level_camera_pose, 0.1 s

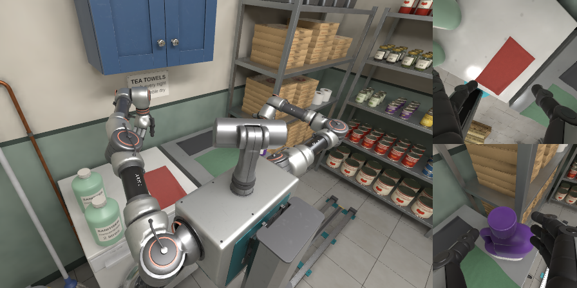R 353 640 1264, 16 54 82, 98 0 -20, 85, tips 0 -52 145, 23 50 146, 0 50 146, -23 50 146. L -300 638 930, 0 100 0, 33 0 95, 90, tips 0 54 145, 23 -101 130, 0 -53 147, -23 -101 130. Base. Camera 932, 5 56 82, 100 -8 0
R588660566516554582598500480085t500500500i500500500m500500500r500500500 L425659482500600500533500595090t500500500i500500500m500500500r500500500 B500500500

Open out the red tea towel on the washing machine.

R585656558516557581598499482085i500501500 Li500498499r500498499
